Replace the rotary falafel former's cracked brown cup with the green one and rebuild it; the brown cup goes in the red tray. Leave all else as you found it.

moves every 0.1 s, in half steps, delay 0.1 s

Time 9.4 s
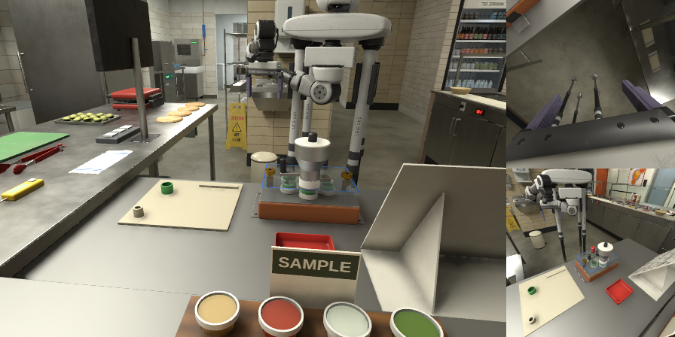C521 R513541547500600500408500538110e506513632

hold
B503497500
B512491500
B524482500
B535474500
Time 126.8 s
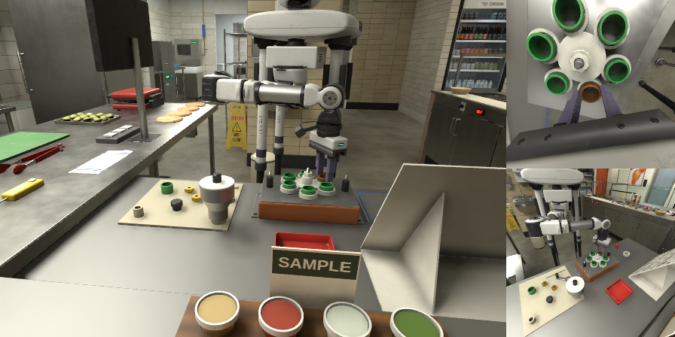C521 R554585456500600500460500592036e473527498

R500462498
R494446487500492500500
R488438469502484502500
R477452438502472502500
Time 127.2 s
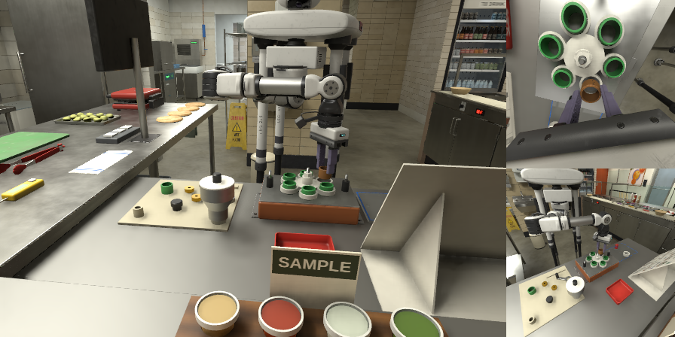C521 R553575454500600500456500590036e474522498

R465476409500462500500
R457502396500458498500
R455518395498458500500
R457530396498458500500
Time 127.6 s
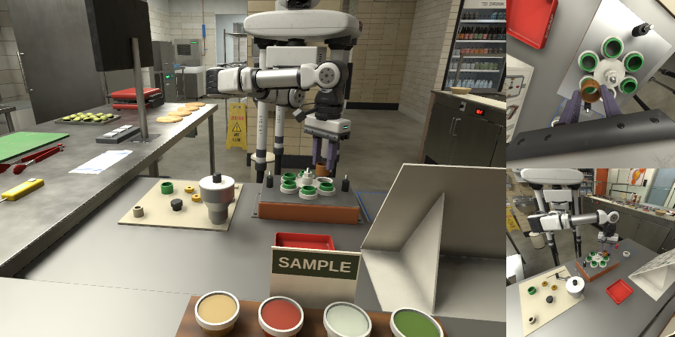C521 R546571435501600501434499575036e479524493

R460536398498458500500
R462544398498458500500
R462548400498458500500
R463554406496458500500
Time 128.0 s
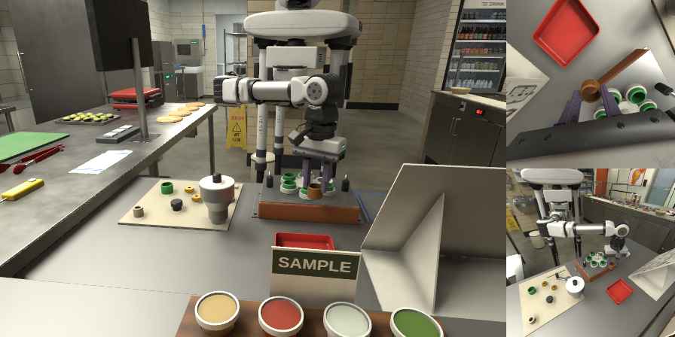C521 R538579414501600501414500551036e487530486

R464556414496462500500
R472552431498474502500
R482542454498486502500
R491526477
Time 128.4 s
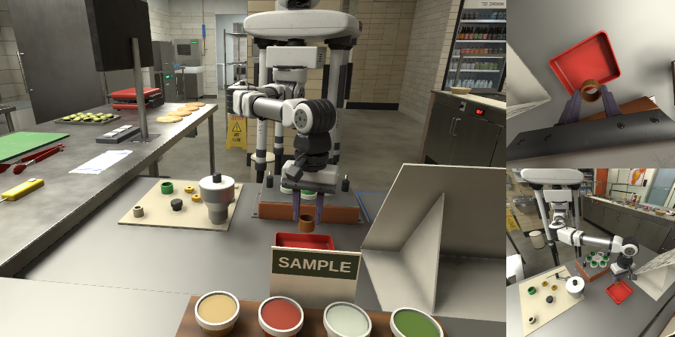C521 R531590398500600501405500530036e497535480

R495510493498498500500
hold
hold
R500512498
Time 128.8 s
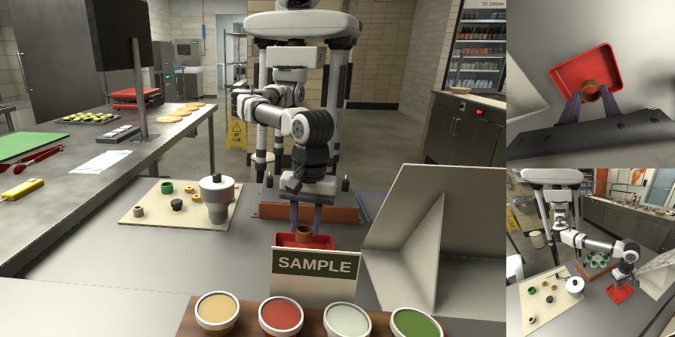C521 R530592396500600500404500528036e497536480

R498524496
R500532498
R500530498
R502522500
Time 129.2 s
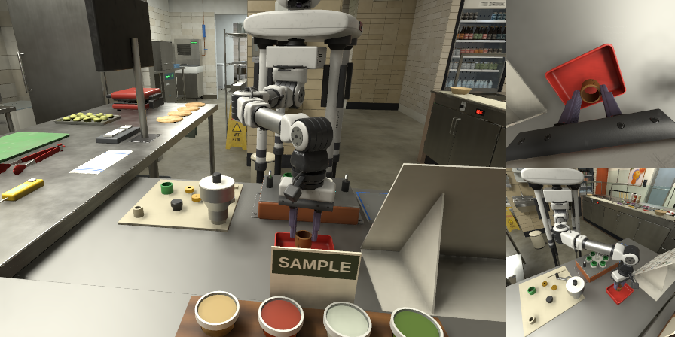C521 R530597395500600500404500528036e497538480

R502514500500500500514
R502506500500500500513
R500504500
hold
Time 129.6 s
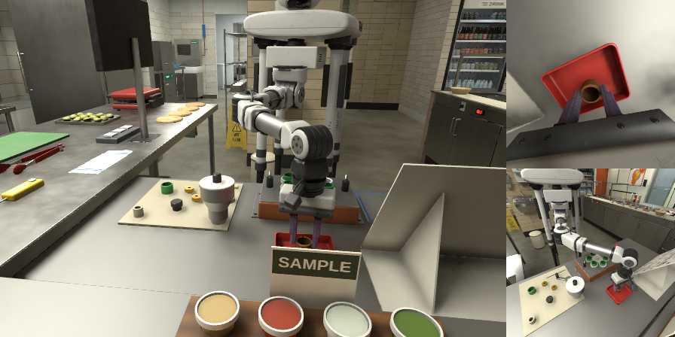C521 R530599395500600500404500528036e498539480

hold
hold
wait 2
R500486500
R498468500
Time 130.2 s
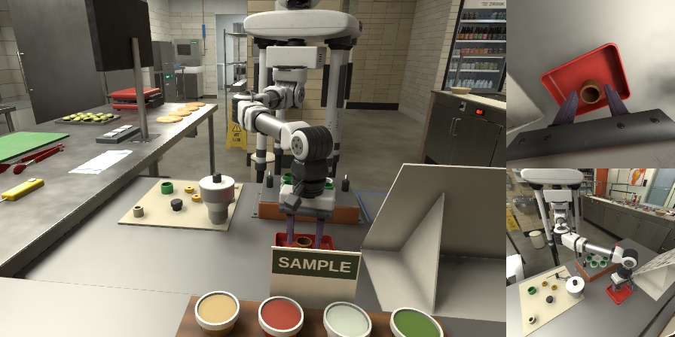C521 R530600395500600500404500528049e498539480

R496446502500502500500
R493430505500504500500
R481414512500510500500
R465408524500516500500
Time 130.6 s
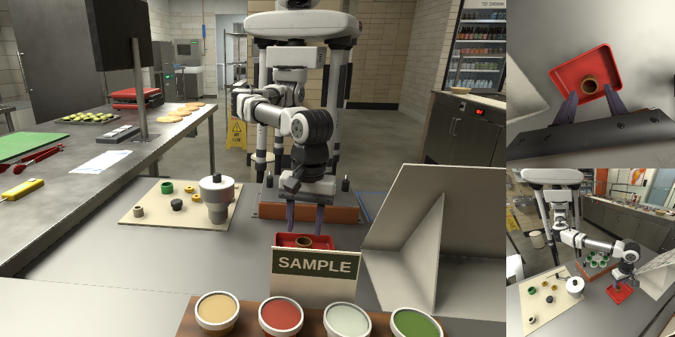C521 R529587396500600500405500530049e496532481

R448414540500520500500
R438426554500522500500
R425442565502522500500
R418456570502522500500e425486563
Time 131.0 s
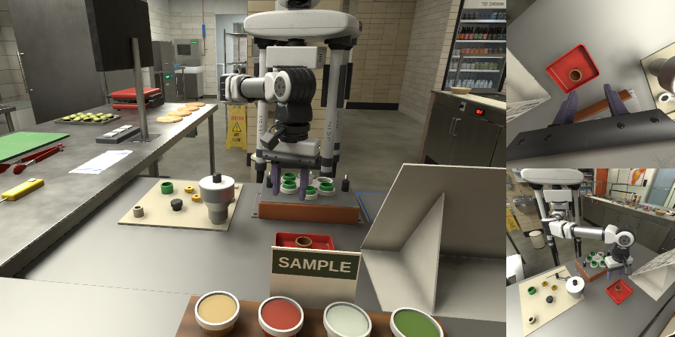C521 R518570405500600499410500544049e483523491

R414472571502522500500
R412482569502522500500
R411490569500520500500
R411496569500520500500
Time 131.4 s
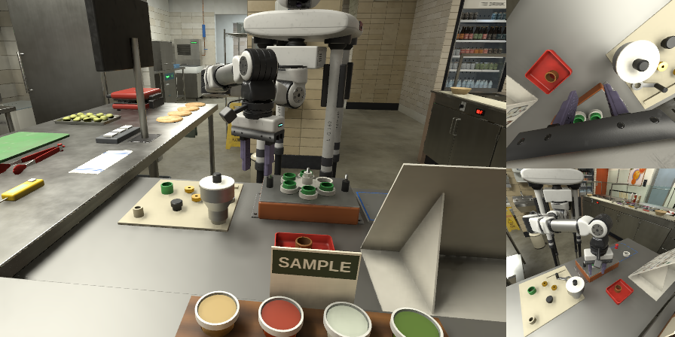C521 R499564420500600500419500558049e467522506

R410502571502522500500
R410506571502522500500
R412512571502522500500
R411514569500522500500
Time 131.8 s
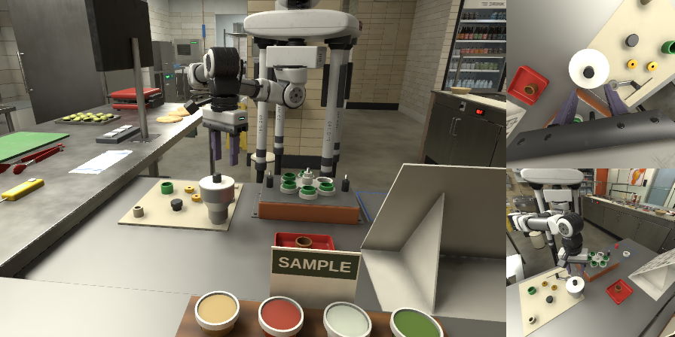C521 R480565435500600500429500570049e457523523

R410520569500520500500
R411528569500520500500
R415536568502522500500
R417540568502522500500
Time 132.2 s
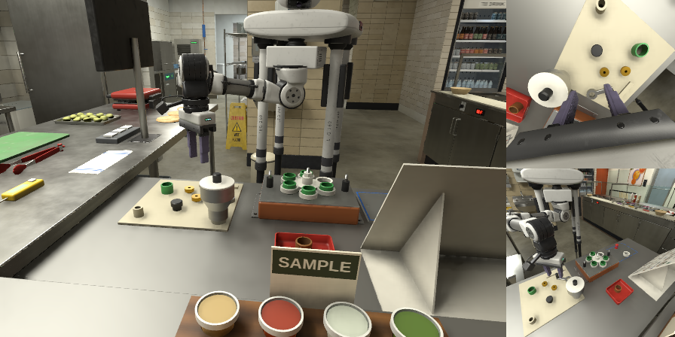C521 R461570449500600499440500580049e450527540

R419544566500520500500
R421550564500520500500
R428558559500520500500
R438566554502518502500
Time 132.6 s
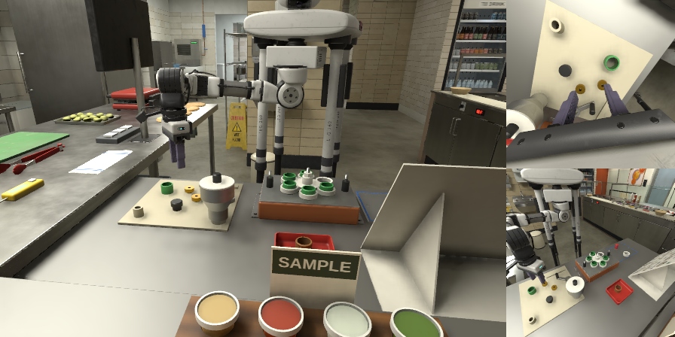C521 R444579463500600500454500589049e447532554

R456566537502512500500
R472558519e498536518
R487540508
R496522502500500502500
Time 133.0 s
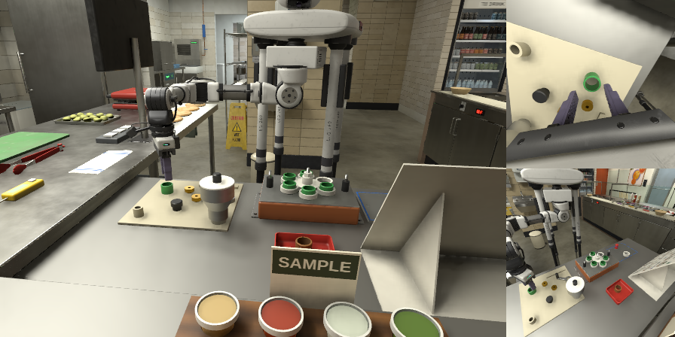C521 R435593470501600500460500592049e447539559

hold
R500502500
hold
hold
hold
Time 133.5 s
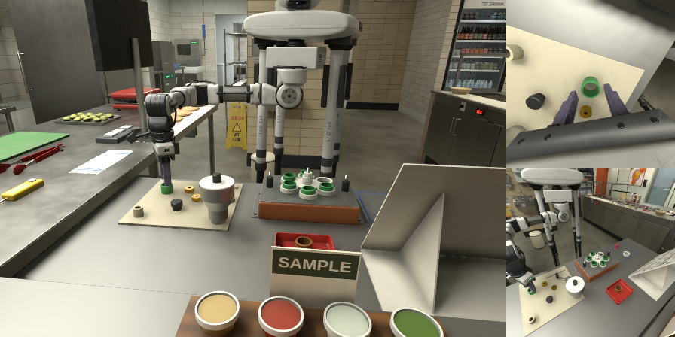C521 R435594470500600500460499592049e447540559

R500508500
R500518500
R500520500
R502516500
hold
